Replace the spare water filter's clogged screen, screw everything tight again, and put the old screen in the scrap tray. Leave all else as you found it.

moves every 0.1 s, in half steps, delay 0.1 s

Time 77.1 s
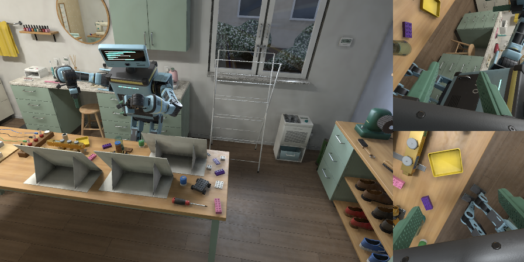C531 R289683645499600500449500586110e243646704 L383666599434550555486419556056e468673619

B489531500
B488533499
B487535499
B486536499
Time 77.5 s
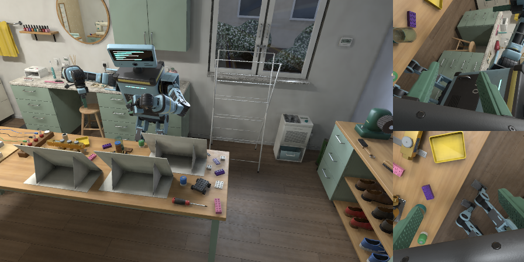C531 R305683647499600500449500586110e261646706 L399666601434550555486419556056e485673621

B486537499
B486538499
B486539500
B485540500
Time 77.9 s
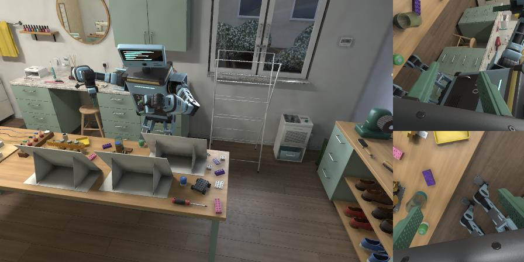C531 R320683649499600500449500586110e274646708 L414666602434550556486419557056e498673622

B485540499
B485540499
B485539499
B485539499
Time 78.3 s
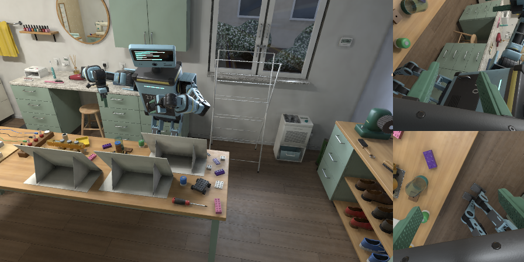C531 R339683651499600500449500586110e292646710 L432666604434550556486419557056e516673624

B486538499
B486537500
B486536500
B487534499
